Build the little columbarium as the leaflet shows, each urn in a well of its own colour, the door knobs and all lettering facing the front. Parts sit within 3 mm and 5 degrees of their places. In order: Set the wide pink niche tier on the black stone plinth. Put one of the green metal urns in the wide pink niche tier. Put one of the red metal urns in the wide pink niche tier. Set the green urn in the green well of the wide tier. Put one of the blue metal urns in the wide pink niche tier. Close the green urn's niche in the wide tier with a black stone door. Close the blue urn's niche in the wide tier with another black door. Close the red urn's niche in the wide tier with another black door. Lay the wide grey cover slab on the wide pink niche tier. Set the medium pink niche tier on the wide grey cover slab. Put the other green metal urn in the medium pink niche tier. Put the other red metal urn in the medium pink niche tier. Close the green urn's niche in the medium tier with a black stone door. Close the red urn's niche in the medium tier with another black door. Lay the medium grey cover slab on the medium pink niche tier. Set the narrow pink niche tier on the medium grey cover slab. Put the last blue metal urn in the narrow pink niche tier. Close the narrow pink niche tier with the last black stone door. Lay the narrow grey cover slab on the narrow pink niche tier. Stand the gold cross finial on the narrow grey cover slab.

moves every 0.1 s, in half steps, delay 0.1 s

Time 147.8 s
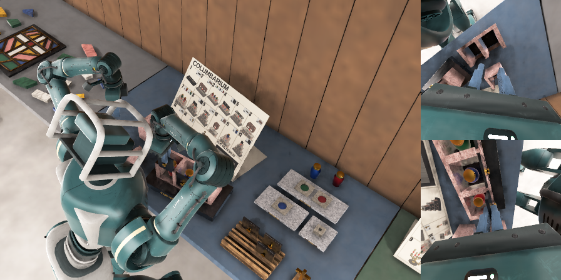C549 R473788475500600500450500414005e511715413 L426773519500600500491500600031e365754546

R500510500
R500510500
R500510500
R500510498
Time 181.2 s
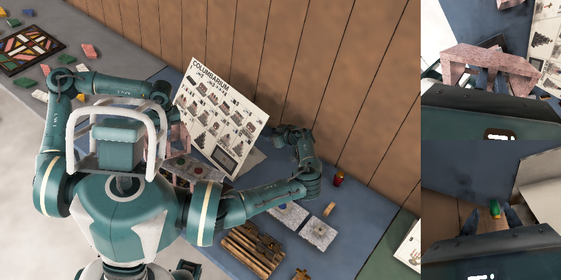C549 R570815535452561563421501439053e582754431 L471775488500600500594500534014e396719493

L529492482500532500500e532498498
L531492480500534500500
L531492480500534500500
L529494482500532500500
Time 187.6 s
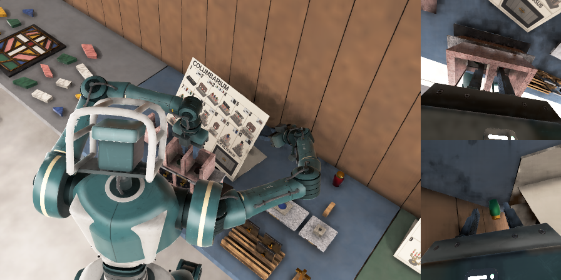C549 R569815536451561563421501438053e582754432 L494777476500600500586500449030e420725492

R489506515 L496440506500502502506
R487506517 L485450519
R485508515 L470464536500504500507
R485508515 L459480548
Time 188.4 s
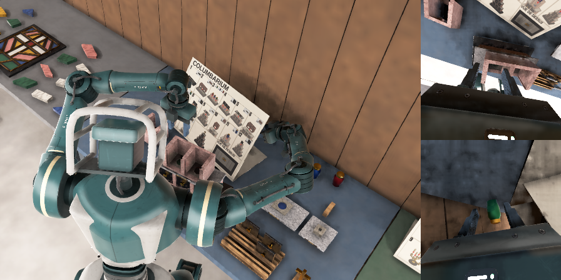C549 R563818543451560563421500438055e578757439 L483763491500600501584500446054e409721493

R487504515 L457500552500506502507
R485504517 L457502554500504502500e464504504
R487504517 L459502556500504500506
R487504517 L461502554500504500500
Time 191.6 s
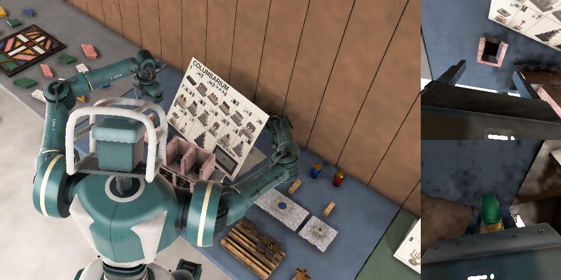C549 R553820555451560563421500439037e569760451 L453781534500600501575500434104e388736497

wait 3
R500494500
R500486498
R511482485
R522484471 L500500500
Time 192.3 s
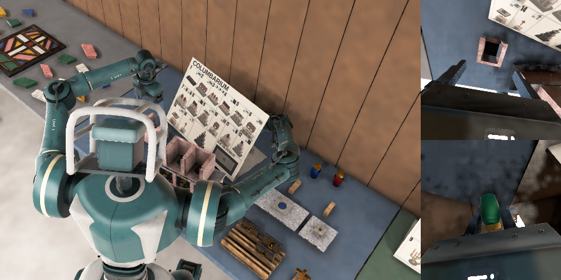C549 R553818555451561563421500438037e569759451 L453781534500600501575500434104e388736497

R530488464
R532492462
R532494460
R532494458
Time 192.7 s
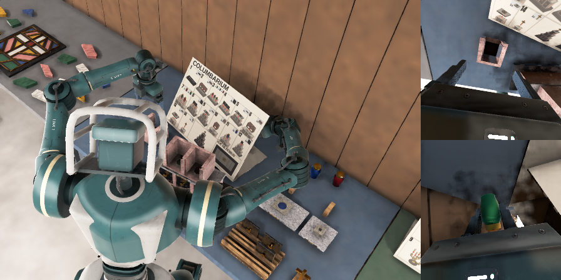C549 R559816547451561563421500439037e575756444 L453781534500600501575500434104e388736497

R532494458e522486463
R530494458500504500500 Le502494500
R528494457498510500500
R529496453498514500500
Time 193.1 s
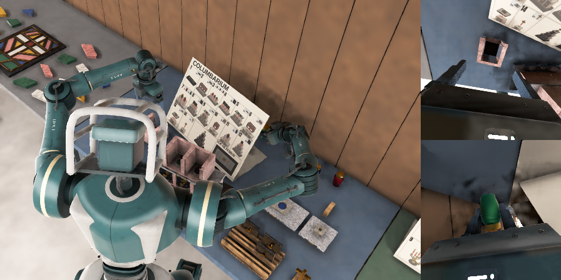C549 R566815538453561564420500441037e581754435 L453781534500600500575500434104e388735497

R528500455500518502500
R530500456500520502500
R528498457500520500500
R528498457500522500500
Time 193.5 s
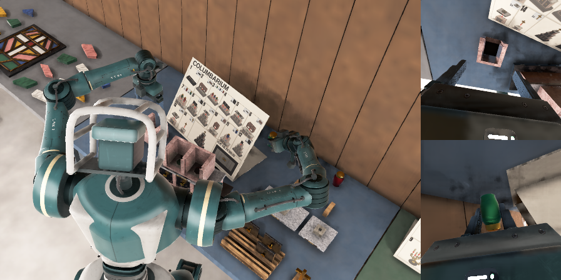C549 R573814528462561570412500452037e585751422 L453781534500600501575500434104e388735497

R528498455500522500500
R526498455500522500500
R526500457500520500500e507502444
R524500461500518500500
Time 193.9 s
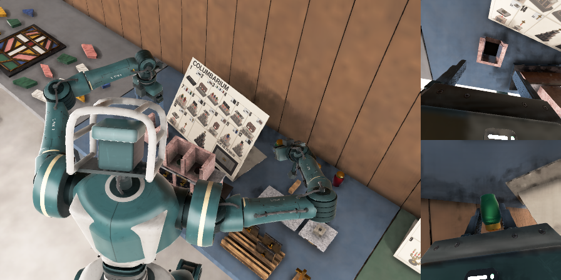C549 R579814518474561575405500468037e588749410 L453781534500600501575500434104e388735497

R520500471500514500500
R509502482500508500500
R504518492e500512492 Le500498500
R502530496500502500500
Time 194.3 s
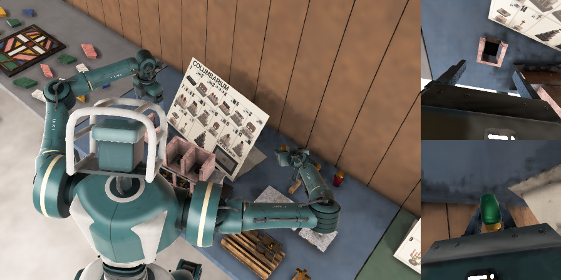C549 R582815513481561577403500476037e588750402 L453781534500600501575500434104e388735497

R500524498
R500506502
hold
hold
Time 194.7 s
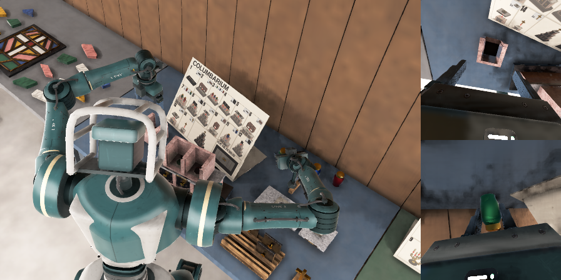C549 R582819512482561577403500477037e588752403 L453781534500600501575500434104e388735497

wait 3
R500502500
hold
R500504500
hold
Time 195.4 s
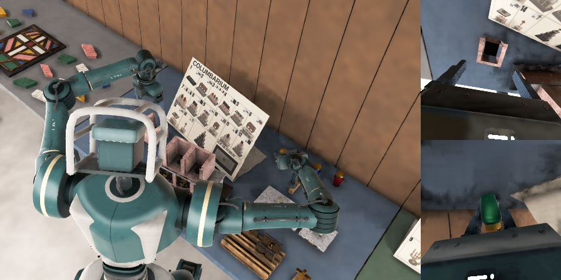C549 R583819512482561577403500477037e588752403 L453781534500600501575500434104e388735497

R500502500
R498502500
R498502500
R498504500
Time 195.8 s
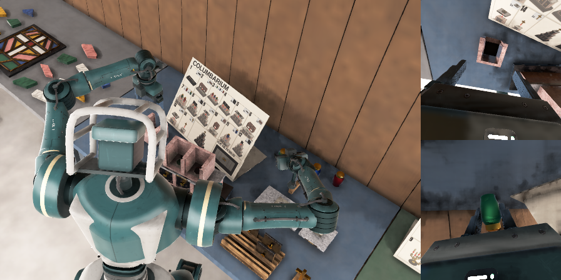C549 R582820512482560578403500477037e588752403 L453781534500600501575500434104e388735497

R500506500
R500500500
hold
hold
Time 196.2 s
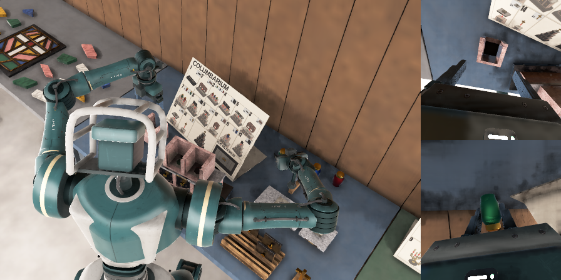C549 R582820512482560578403500477037e588752403 L453781534500600501575500434104e388735497

hold
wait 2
R500500500500500500518
hold
hold
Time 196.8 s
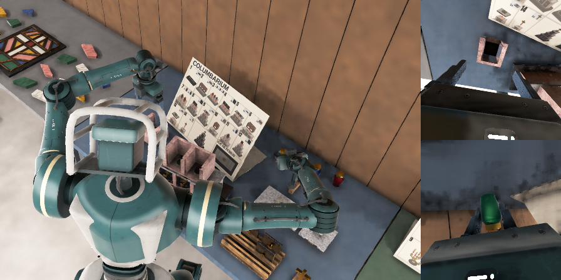C549 R582820512482560578403500477042e588752403 L453781534500600501575500434104e388735497

hold
hold
hold
R498498500498498500500
R498498500494498500500
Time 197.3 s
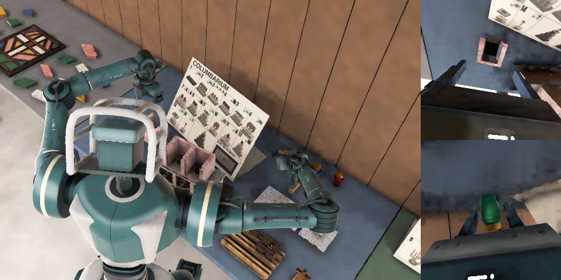C549 R582820512482560577403500477055e588752403 L453781534500600501575500434104e388735497

R498494500488496497500
R498492500480492495500
R500490498476490493500
R500490496474488491500
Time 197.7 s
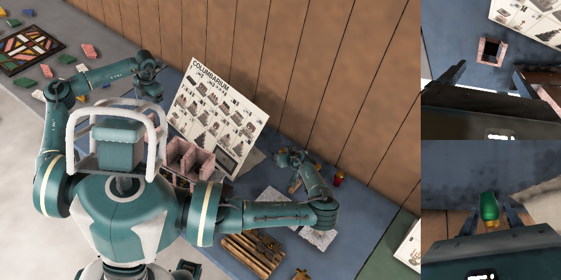C549 R582818512480567571404500473055e588750405 L453781534500600501575500434104e388735497

R500488496472488490500e499490526
R500486496470490490500
R500488494472490490503
R500486496475488489500
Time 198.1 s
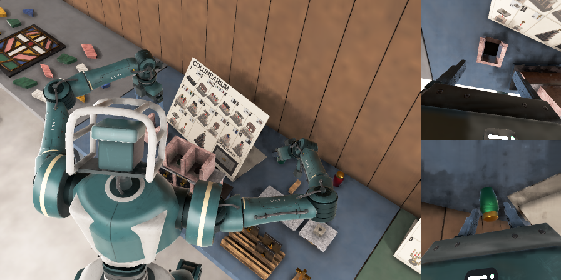C549 R582816511480582554406500465055e588747410 L453781534500600501575500434104e388735497

R500490496473488488494
R502490496473488488500
R502490496475488487497
R502490496475490487500
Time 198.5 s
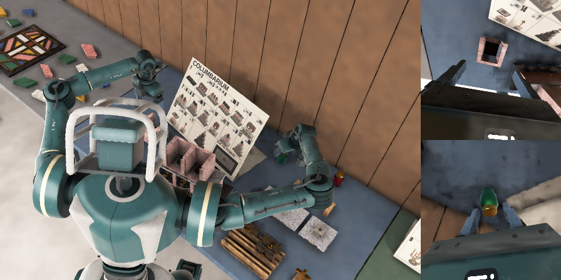C549 R582813510483592535410500457052e586743419 L453781534500600501575500434104e388735497

R502492496475490487500
R502494496475488487500
R502494496477488487496
R502492496477490485500
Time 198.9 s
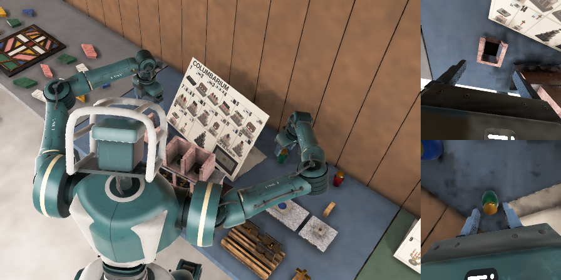C549 R583811509491598515414500450051e583740428 L453781534500600501575500434104e388735497

R502492496481492487500
R502496498486494491500
R500498498494496496500e495504510
R500500500498498498500
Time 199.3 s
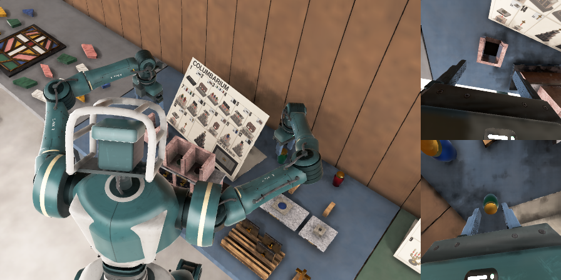C549 R583810509499600501417500444047e579738435 L453781534500600501575500434104e388735497

hold
hold
hold
R500502498500500500503
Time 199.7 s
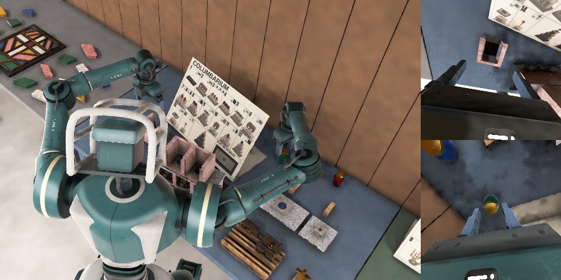C549 R583810509500600500418500443047e579738436 L453781534500600501575500434104e388735497

R500504498500500500496
R502508498
R502510498500500502496
R502510498
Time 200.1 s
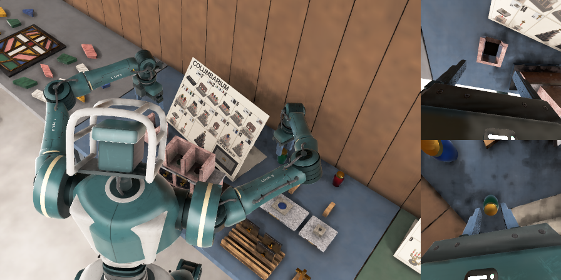C549 R583811508500600500418500443042e579739435 L453781534500600501575500434104e388735497

R500506498
hold
hold
R500500500500500500492
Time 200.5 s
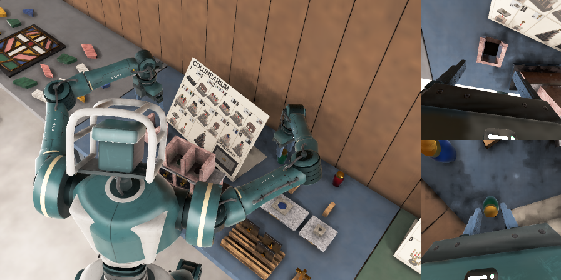C549 R583812508499600500418500443042e579739435 L453781534500600501575500434104e388735497

hold
R500500500500500500492
hold
R500500498500500500492
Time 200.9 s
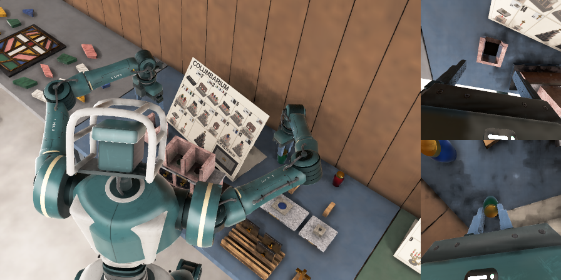C549 R583812508499600500418500443029e579739435 L453781534500600501575500434104e388735497

hold
R500500500500500500492
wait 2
R502490500
R508478498
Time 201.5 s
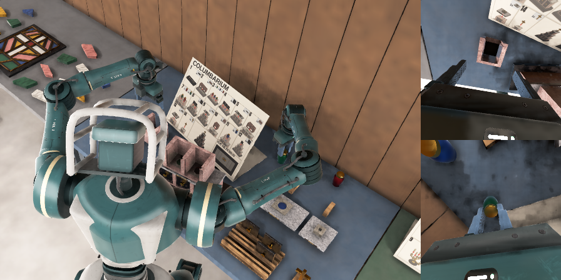C549 R583812508499600500418499443028e579739435 L453781534500600501575500434104e388735497

R514456497500500498500
R518438493
R519428491500498498500
R517426489500496500500
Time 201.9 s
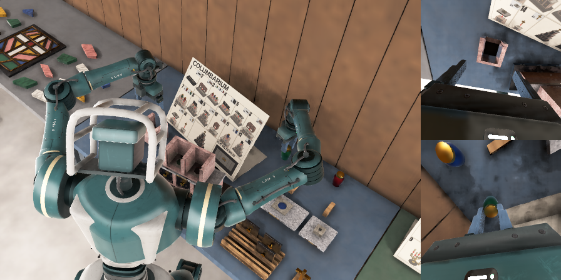C549 R586803507500600500418500443028e580737433 L453781534500600501575500434104e388735497

R511426485500492500500
R505426478500488500500
R489432473500482500500
R474440471500476500500
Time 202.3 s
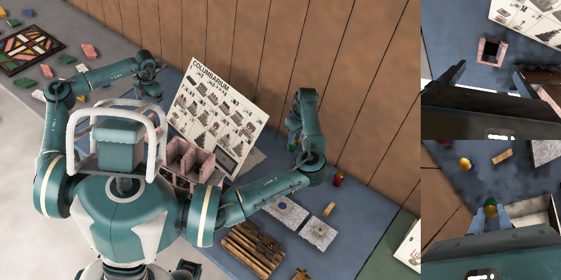C549 R589787503501600500421501438028e581732429 L453781534500600501575500434104e388735497

R464452468500472500500
R460462468500468500500e508486468
R458470468500468500500
R456472470498468502500
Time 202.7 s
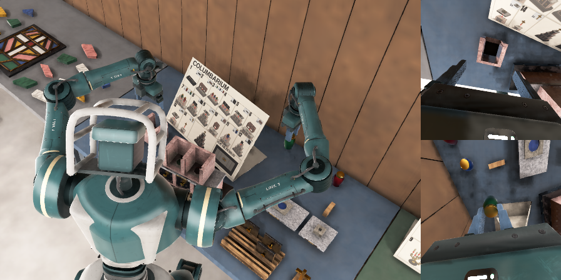C549 R582776497501600501436501423028e582729422 L454781534500600501575500434104e388735497

R453472471498468502500
R455472474500470500500
R453470471500470500500
R454470469498468500500
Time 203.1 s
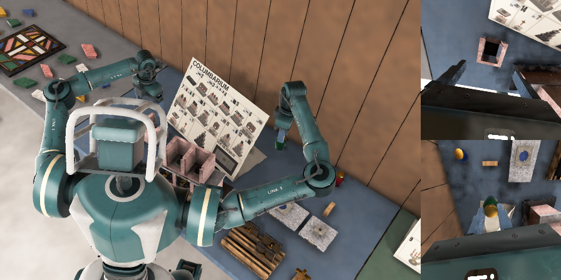C549 R572770490501600501456501410028e583729417 L453781534500600501575500434104e388735497

R453472471500468500500
R453474471500468502500
R451474473500468502500
R449478477500470500500
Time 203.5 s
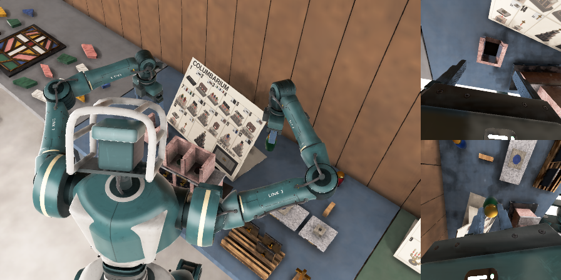C549 R562764484500600501479501402028e584728414 L453781534500600501575500434104e388735497

R445482481498468500500
R443484485498468500500e492480508
R438488491500468500500
R436490495500468500500
